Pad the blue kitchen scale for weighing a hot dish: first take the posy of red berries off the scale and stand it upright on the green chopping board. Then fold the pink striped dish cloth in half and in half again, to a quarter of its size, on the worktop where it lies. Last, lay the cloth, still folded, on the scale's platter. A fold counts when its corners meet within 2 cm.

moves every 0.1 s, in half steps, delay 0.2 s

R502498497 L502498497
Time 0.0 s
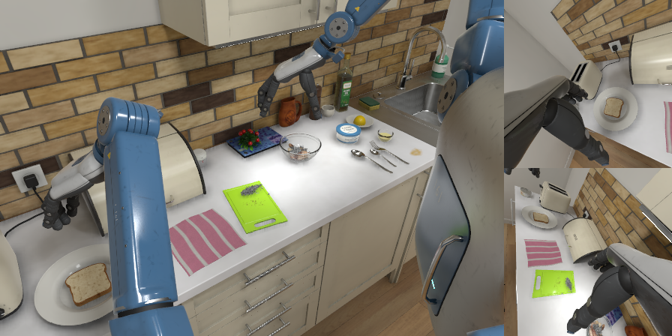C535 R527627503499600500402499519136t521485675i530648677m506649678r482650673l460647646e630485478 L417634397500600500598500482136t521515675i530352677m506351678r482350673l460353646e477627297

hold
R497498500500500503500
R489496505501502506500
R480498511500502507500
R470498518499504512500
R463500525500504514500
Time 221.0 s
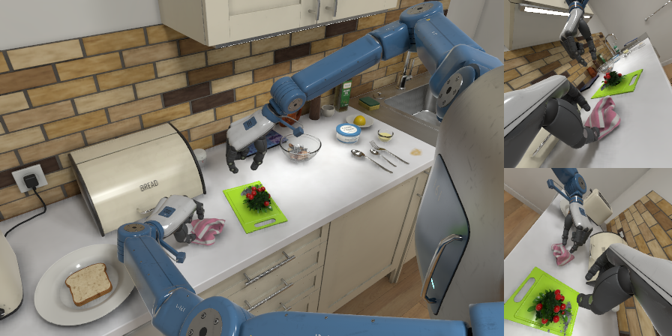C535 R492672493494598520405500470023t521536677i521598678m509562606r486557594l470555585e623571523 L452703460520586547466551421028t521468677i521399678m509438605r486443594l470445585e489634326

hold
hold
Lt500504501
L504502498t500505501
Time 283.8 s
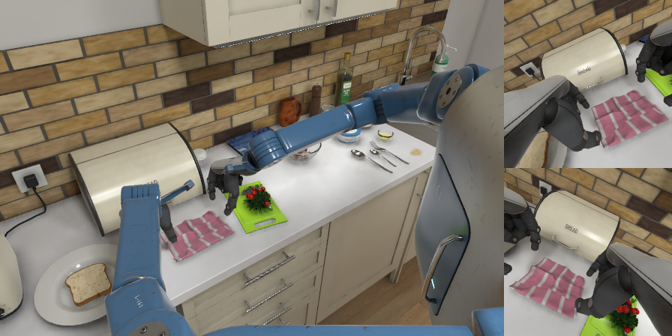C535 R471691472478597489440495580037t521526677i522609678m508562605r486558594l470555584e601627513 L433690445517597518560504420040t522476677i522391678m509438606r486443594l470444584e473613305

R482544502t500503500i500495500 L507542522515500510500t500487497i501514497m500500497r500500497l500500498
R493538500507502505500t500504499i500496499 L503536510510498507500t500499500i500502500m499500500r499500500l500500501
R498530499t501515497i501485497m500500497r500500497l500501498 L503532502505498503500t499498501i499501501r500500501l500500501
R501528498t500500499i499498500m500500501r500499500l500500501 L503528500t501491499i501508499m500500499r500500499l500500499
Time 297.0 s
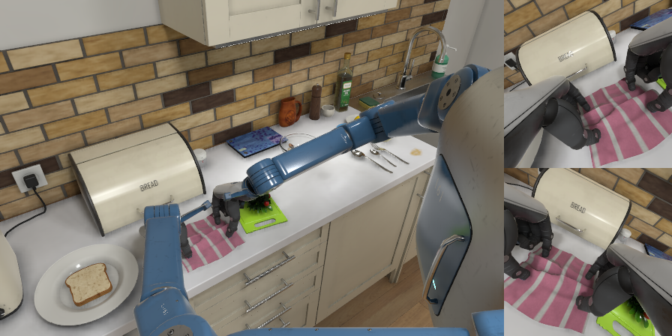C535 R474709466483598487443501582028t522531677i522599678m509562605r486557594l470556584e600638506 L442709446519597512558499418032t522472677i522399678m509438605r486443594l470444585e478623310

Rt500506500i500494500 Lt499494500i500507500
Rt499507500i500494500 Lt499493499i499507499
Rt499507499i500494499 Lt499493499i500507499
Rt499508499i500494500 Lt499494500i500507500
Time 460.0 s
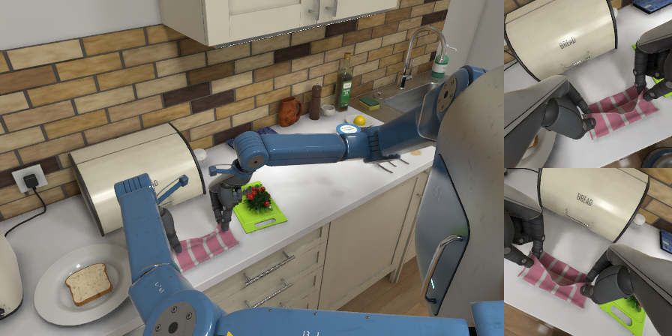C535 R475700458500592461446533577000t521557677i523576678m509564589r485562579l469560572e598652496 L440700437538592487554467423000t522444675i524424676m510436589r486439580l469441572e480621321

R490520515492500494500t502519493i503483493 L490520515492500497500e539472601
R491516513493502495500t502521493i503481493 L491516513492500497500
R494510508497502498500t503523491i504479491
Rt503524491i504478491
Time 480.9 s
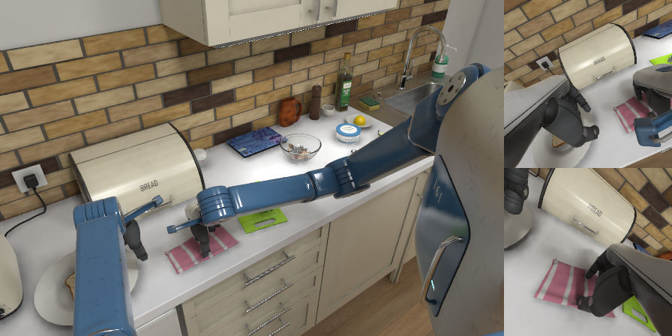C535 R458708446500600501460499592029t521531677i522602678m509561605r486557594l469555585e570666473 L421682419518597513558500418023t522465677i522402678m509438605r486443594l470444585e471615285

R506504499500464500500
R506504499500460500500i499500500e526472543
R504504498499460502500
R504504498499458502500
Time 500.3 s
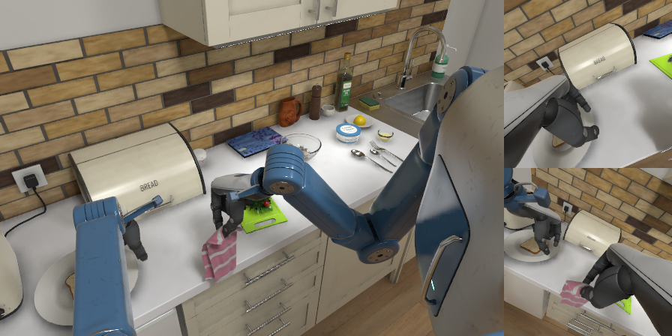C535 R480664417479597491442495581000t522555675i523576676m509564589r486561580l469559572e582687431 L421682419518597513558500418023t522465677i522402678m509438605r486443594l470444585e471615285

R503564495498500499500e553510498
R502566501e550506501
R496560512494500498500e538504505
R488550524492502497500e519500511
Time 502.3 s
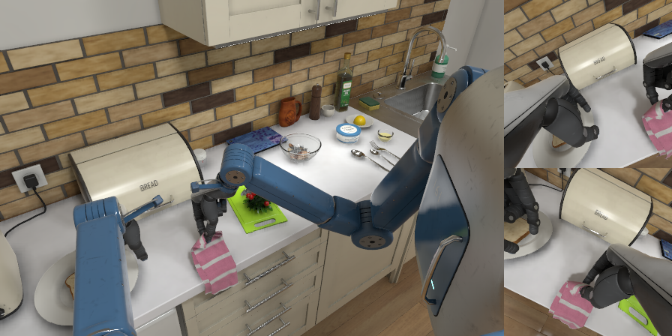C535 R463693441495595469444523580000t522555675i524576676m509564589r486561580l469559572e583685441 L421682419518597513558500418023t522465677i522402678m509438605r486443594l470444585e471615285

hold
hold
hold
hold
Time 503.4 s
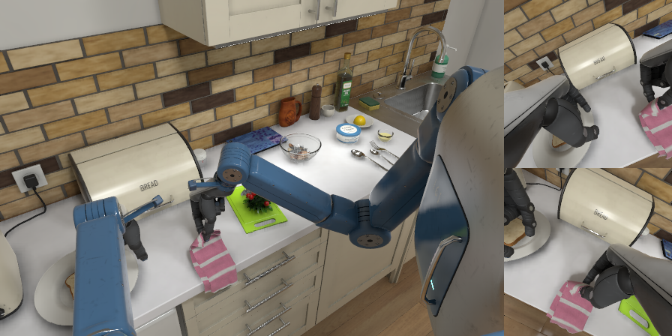C535 R462694442495595468445524580000t522555675i524576676m509564589r486561580l469559572e581685442 L421682419518597513558500418023t522465677i522402678m509438605r486443594l470444585e471615285

R483518525489500492500
R484516523490500493500
R487518522492500494500
R487516522492500494500
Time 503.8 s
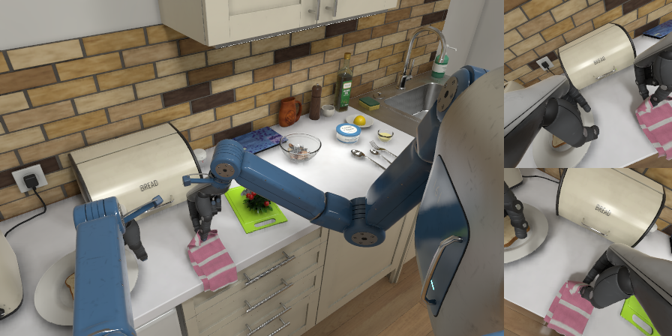C535 R459698446500592461446532577000t522555675i524576676m509564589r486561580l469559572e577683443 L421682419518597513558500418023t522465677i522402678m509438605r486443594l470444585e471615285

R488514521492500494500
R492508511
R498502503
R501498498502502501500
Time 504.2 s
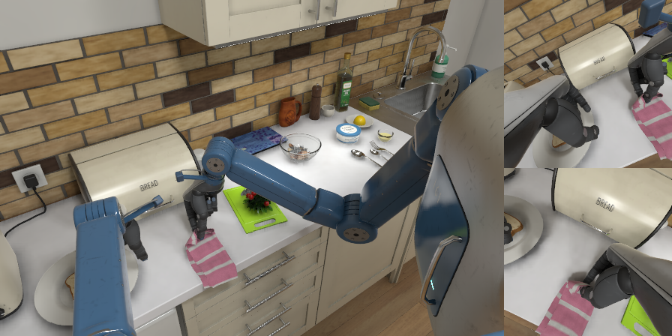C535 R456701451505589455447540575000t522555675i524576676m509564589r486561580l469559572e573682445 L421682419518597513558500418023t522465677i522402678m509438605r486443594l470444585e471615285

hold
R502496497
hold
hold
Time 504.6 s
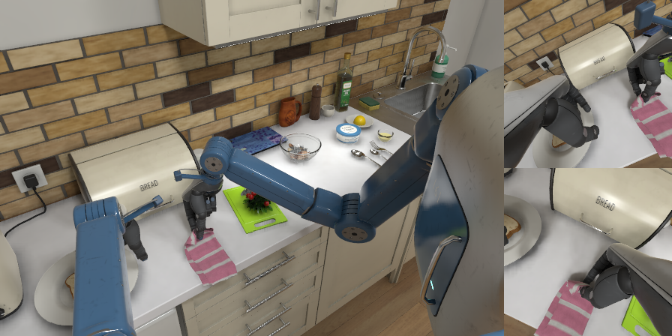C535 R455702451504589455448541575000t522555675i524576676m509564589r486561580l469559572e573681445 L421682419518597513558500418023t522465677i522402678m509438605r486443594l470444585e471615285

R502496497
hold
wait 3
L512502496498508499500
L525508496496516499500
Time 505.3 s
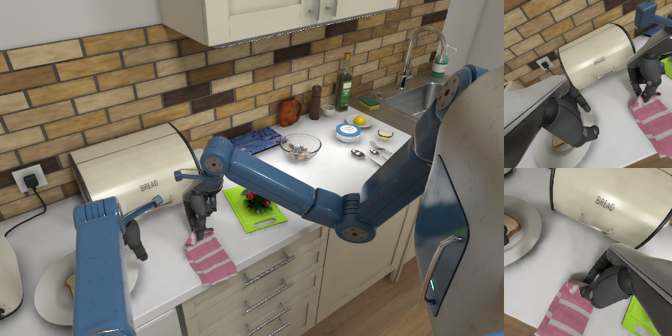C535 R456702451504589455448541575000t522555675i524576676m509564589r486561580l469559572e573681445 L421682419518597513558500418023t522465677i522402678m509438605r486443594l470444585e471615285

L539516496494526498500
L549520496491532499500
L554522496490536498500
L554522496490538498500
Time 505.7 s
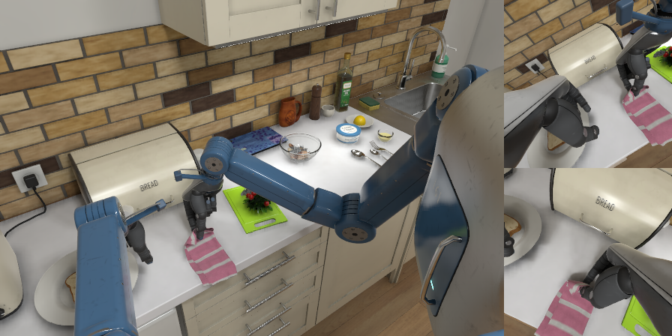C535 R456702451504589455448541575000t522555675i524576676m509564589r486561580l469559572e573681445 L426684419520598507547497412023t522465677i522402678m509438605r486443594l470444585e471615286

L552522495491538496500
L552522495491536496500e505504538
L554522496491536496500
L552522495490536498500
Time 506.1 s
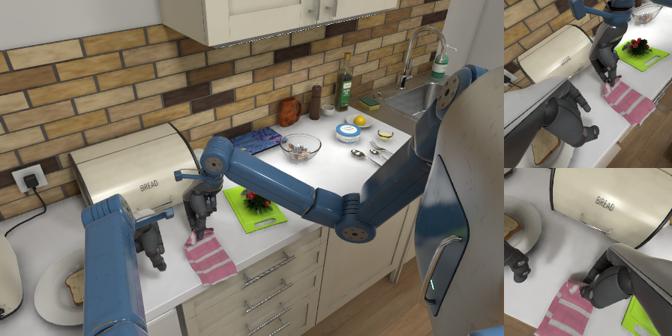C535 R456702451504589455448541575000t522555675i524576676m509564589r486561580l469559572e573681445 L437689418522597495523490403023t522465677i522402678m509438605r486443594l470444585e472617290

L555524495490536498500
L554522496490536498500
L544522497491530496500
L534520500492524497500
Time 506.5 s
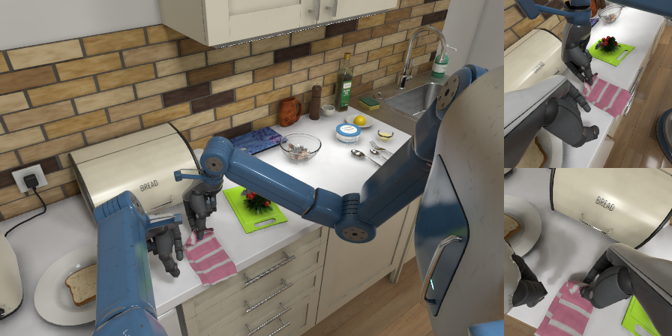C535 R456702451504589455448541575000t522555675i524576676m509564589r486561580l469559572e573681445 L447695417520596483498483402023t522465677i522402678m509438605r486443594l470444585e473618296

L523524502
L518526505
L511530505500500500500
L508526506e509510521
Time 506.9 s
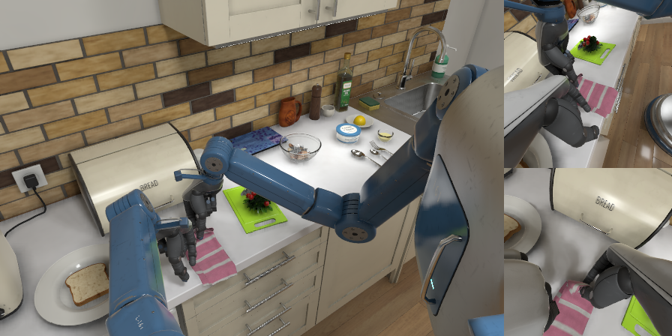C535 R456702451504589455448541575000t522555675i524576676m509564589r486561580l469559572e573681445 L453700417519595476484479404023t522465677i522402678m509438605r486443594l470444585e475620303

L505516503
hold
L502498497
hold
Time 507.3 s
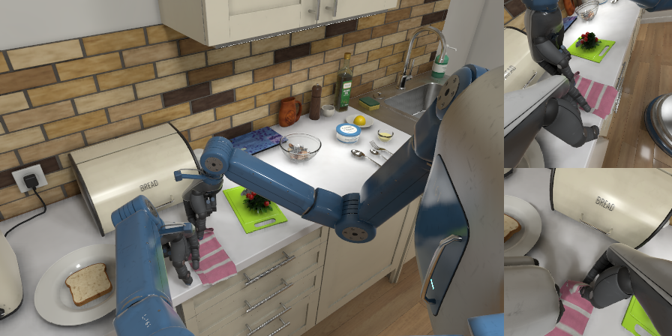C535 R456702451504589455448541575000t522555675i524576676m509564589r486561580l469559572e573681445 L454705418519595476483479404023t522465677i522402678m509438605r486443594l470444585e476622305

hold
L502504497
L504512498
L505518496
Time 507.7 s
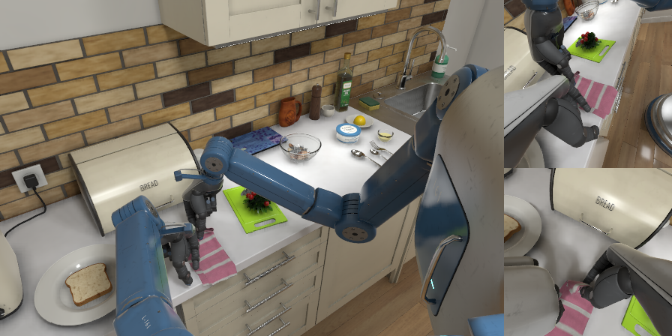C535 R456702451504589455448541575000t522555675i524576676m509564589r486561580l469559572e573681445 L454705418519595476484479404023t522465677i522402678m509438605r486443594l470444585e476622305

L505516496
L505510496
hold
hold
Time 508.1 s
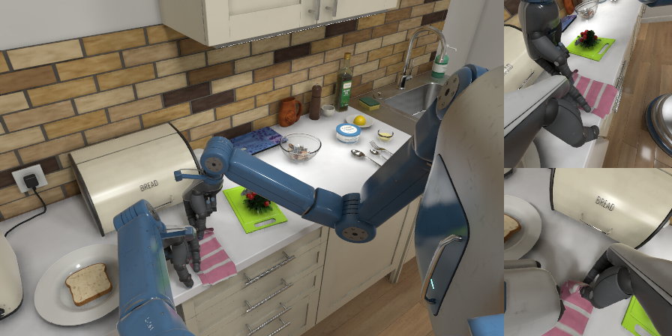C535 R456702451504589455448541575000t522555675i524576676m509564589r486561580l469559572e573681445 L455708418519595476484479404022t522465677i522404677m509438605r486443594l470444585e477624305

Li500498501
hold
Rt501512496i502488495r500500499 Li499497501
Rt501509497i502491497l500501500 Li499497501
R503496500t501506498i501494498
R502496501t500504499i500496499 Li499496502
R501496506t500503499i500497499
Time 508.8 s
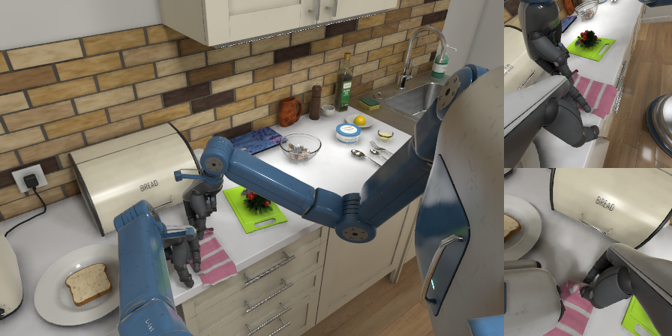C535 R456702451504589455448541575000t522555675i524576677m509564589r486561579l469560572e573681445 L455708418519595477484480403022t522465677i522404678m509438605r486443594l470444585e477624305

R501494506t500502500i500498500l501499500
R501494506t500501500m500500501r500499501l501499501 Li499495501
R501494506i500499500m500499503r500499502l501499502
Rt500502500i500498500r500499503l501499503
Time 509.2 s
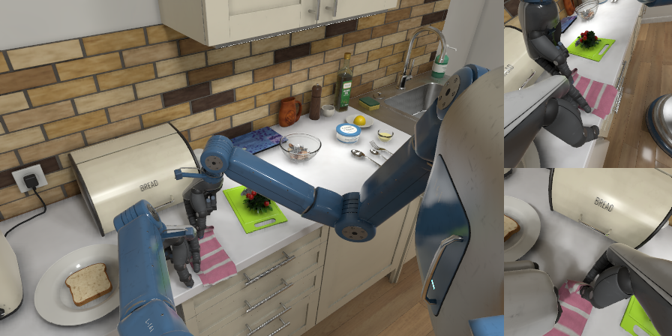C535 R456701452504589455447541575000t522554675i523576677m509564589r486561579l469559572e573681445 L455707418519595477484480403022t522465677i522405679m509438605r486443594l470444585e477624305

Rm500499503 Li499494500
R501498498m500500503r500499502l501499502 Li498494500
Rt500503499r500499502 Li498493500
Rm500500502l501500502
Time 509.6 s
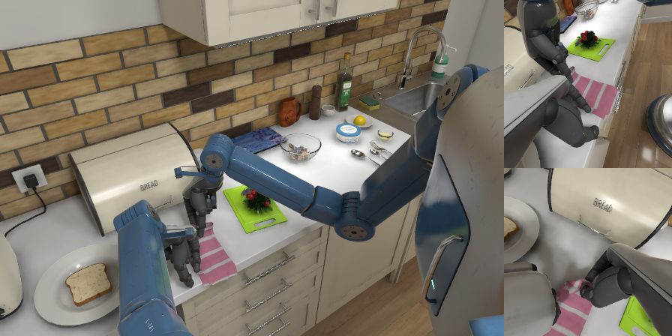C535 R456701453504589455448541575000t522553676i523576678m509563593r486560583l469558575e572681446 L455707418519595477484480403022t522465677i522404678m509438606r486443594l470444585e477624305

hold
Rr500500501
Rm500500501 Li499493501
hold
Li499493502
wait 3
Li498492501
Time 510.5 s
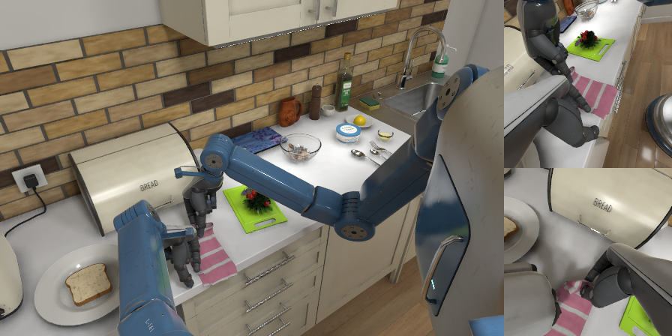C535 R456701453504589455448541575000t522554676i523576678m509563596r486559585l470558577e572681446 L455707418519595477484480403022t522465677i521404678m509438606r486443594l470444585e477624305

R502496501
R500496503l500499501
R501494506
R499496504
R500496503
Li499492501
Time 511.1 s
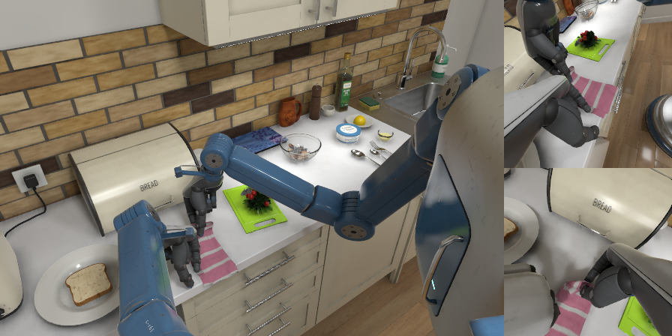C535 R456701454504589455448541575000t522554676i523576678m509563596r486559585l469557578e572681446 L455707418519595477483480403022t522465677i521404678m509438606r486443594l470444585e477624305

Li499491501
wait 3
Li498492501
Rt500505499i501495498m500500501r500500501
Rt501512497i502489496m499500500r499500500l501501499
Rt502518494i503482493m500500497r499501498l501501498
R501498496t502518494m500500496r500501496l501501497
R500500493t502518494m500500496r500501496l500501497
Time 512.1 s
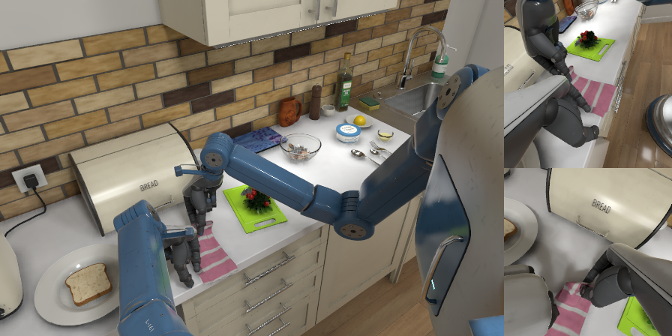C535 R455701455504589455448541575000t522554676i523576678m509563597r486559586l469557578e572680446 L455707418519595477484480403023t522465677i521403678m509438606r486443594l470444585e477624305

Ri503482493m500501496r500501496l500501497
R501498496
Rt502519494m500501498r500501498l500501498
hold
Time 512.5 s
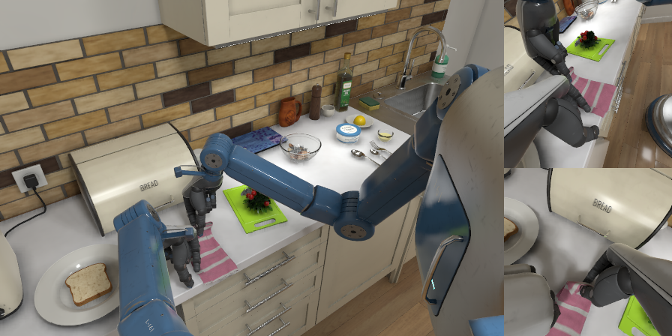C535 R455701454504589455447541575000t522555676i523576678m509563591r486560581l469559574e572681446 L455707418519595477483480403023t522465677i521403678m509438606r486443594l470444585e477624305

Ri504481492m500500499
Rt502519493
Ri503480492
hold
L502504497
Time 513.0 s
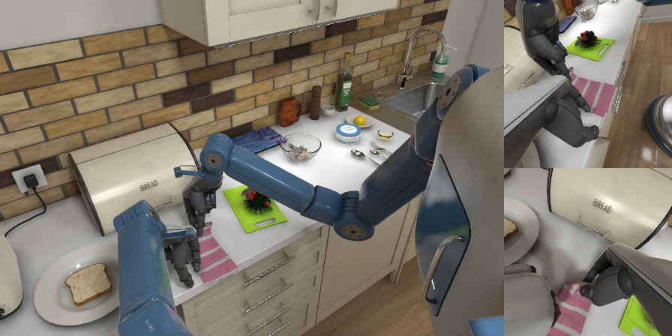C535 R455701454504589455448541575000t523555676i525576678m509564589r486561579l468560572e572681446 L455707418519595477483480403023t522465677i521403678m509438606r486443594l470444585e477624305

L502488497
L502470494
L494456488
R505492493 L482452480i501505500
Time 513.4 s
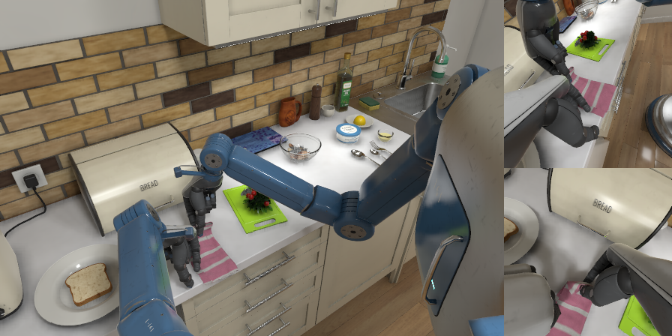C535 R455701454504589455448541575000t521555676i523576678m509564589r486561579l468560572e572681446 L455707418519595477484480403025t522465677i521399679m509438606r486443594l470444585e477624305

R513476482505500503500 L463450466i501507499e485470490
R518456471508500506500 L447450453
R523440460511500508500 L436450445
R525432454511498508500 L438452446i500502500
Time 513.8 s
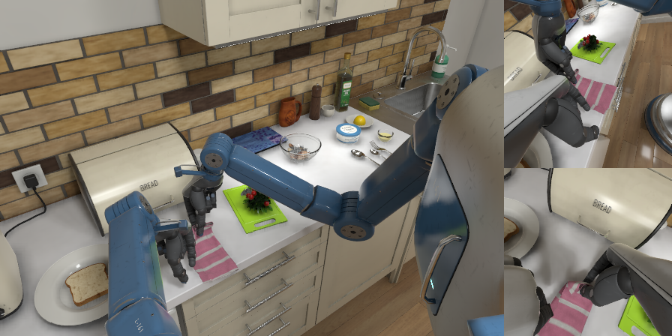C535 R456700453504589455447540575000t521555676i523576678m509564589r486561579l468560572e572681446 L451698415518595476484479404024t522465677i521399679m509438605r486443594l470444585e475619301

R526430452511498508500 L447460453
R528432454513498506500 L463468466
R531436449511498505500 L481482482
R534440445508498506500
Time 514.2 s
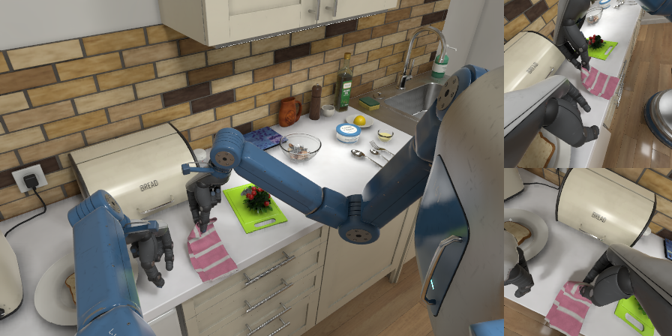C535 R460687446498593463445530578000t521555676i523576678m509564589r486561579l468560572e575682444 L439689405519595477484480403023t522465677i521402678m509438605r486443594l470444585e472614296

R537446440507498505500e492500494
R535452444505498503500e491492516
R522460454503498502500e490468574
R512474472e491442628
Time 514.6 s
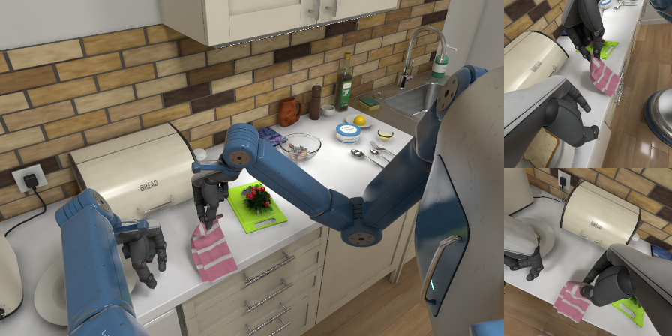C535 R467676436493595470444521580000t521555676i523576678m509564589r486561579l468560572e576683442 L436687403519595476484479404023t522465677i522402678m509438605r486443594l470444585e471613295

R513488485e492432636
R515492489e493450590
R514488488498500499500e491470545
R511484481e488476531 L502496494
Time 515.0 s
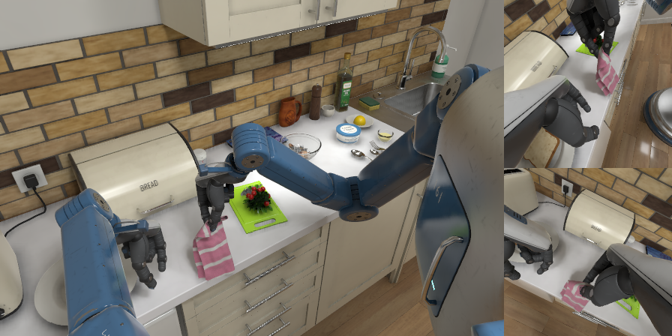C535 R470671430491596473444517581000t521555676i523576678m509564589r486561579l468560572e575674462 L436687403519595476484479404023t522465677i522402678m509438605r486443594l470444585e471613295

R511484481500498500500e485470538
R511486481500498500500e486464548
R517480475502498501500e478440570 L503498500
R525470461503500502500e459404593
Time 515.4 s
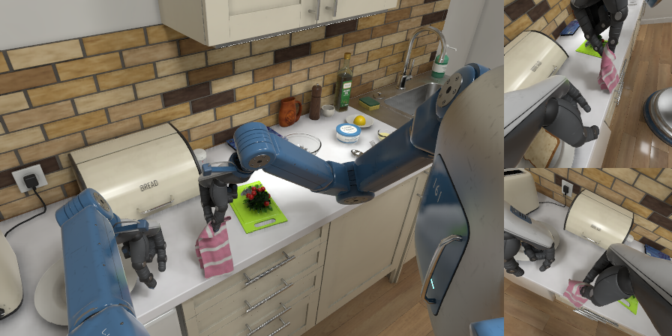C535 R472669427491596474444517581000t521555676i523576678m509564589r486561579l468560572e574668471 L436687403519595476484479404023t522465677i522402678m509438605r486443594l470444585e471613295

R531468456e452392593
R530476460e457410568
R525486464498498499500e467436543
R523492467e473452528
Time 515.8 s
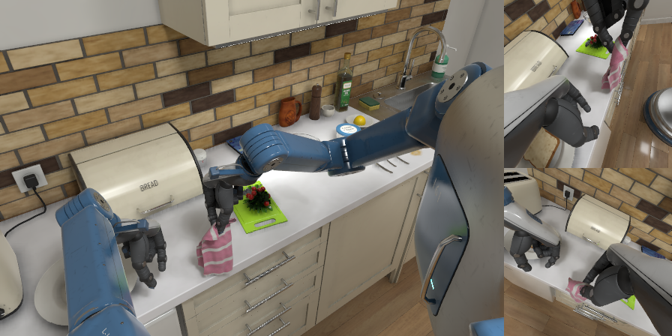C535 R477664421489597477444513582000t521555676i523576678m509564589r486561579l468560572e568653487 L436687403519595476484479404023t522465677i522402678m509438605r486443594l470444585e471613295

R518496474e480466518
Re490482508
hold
hold
